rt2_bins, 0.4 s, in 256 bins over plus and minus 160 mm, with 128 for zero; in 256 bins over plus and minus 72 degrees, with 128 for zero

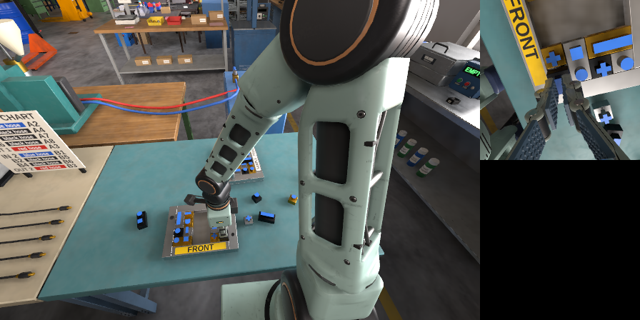R 276 163 81, -1 -1 -100, 100 3 -1, 8. Base. Camera 1 129 702, 69 -6 -72, -8 -100 0

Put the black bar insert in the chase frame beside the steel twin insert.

0 128 128 112 128 128 128 255 128 128 128
